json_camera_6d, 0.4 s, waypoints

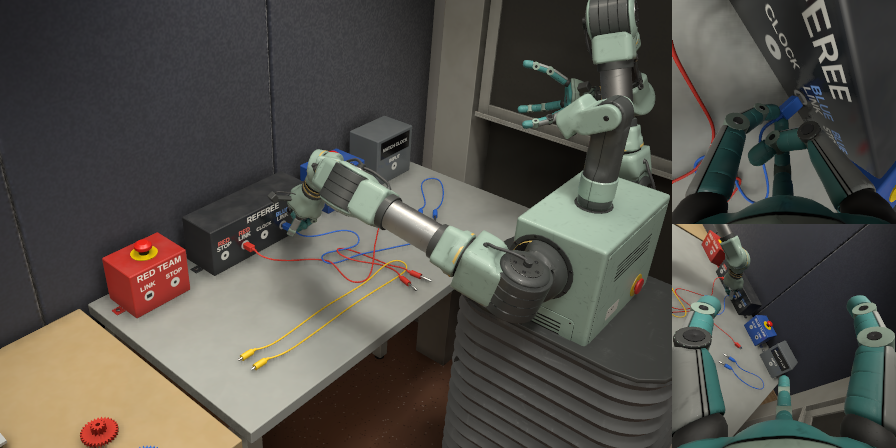R 447 -292 1693, -99 -2 16, 12 -80 59, 142, tips 0 -82 147, 71 41 147, -71 41 147. L -111 5 1835, -37 56 74, -63 -73 24, 20, tips 0 -28 101, 9 -9 148, -9 -9 148. Base. Camera 1027, 1 -85 -53
{"right": {"position": [0.447, -0.292, 1.693], "rotation": [-0.114, -0.605, -0.788, 0.116, -0.796, 0.594], "gripper": 0.142, "thumb": [0.000, -0.082, 0.147], "index": [0.071, 0.041, 0.147], "middle": [-0.071, 0.041, 0.147]}, "left": {"position": [-0.111, 0.005, 1.835], "rotation": [-0.678, 0.380, -0.629, -0.635, -0.734, 0.241], "gripper": 0.020, "thumb": [0.000, -0.028, 0.101], "index": [0.009, -0.009, 0.148], "middle": [-0.009, -0.009, 0.148]}, "base": [0.000, 0.000, 0.000]}

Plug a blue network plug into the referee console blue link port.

{"right": {"position": [0.445, -0.292, 1.694], "rotation": [-0.115, -0.604, -0.789, 0.116, -0.797, 0.593], "gripper": 0.142, "thumb": [0.000, -0.082, 0.147], "index": [0.071, 0.041, 0.147], "middle": [-0.071, 0.041, 0.147]}, "left": {"position": [-0.127, -0.004, 1.844], "rotation": [-0.681, 0.378, -0.627, -0.626, -0.744, 0.231], "gripper": 0.007, "thumb": [0.000, -0.028, 0.102], "index": [0.000, 0.010, 0.141], "middle": [-0.002, 0.007, 0.143]}, "base": [0.000, 0.000, -0.001]}
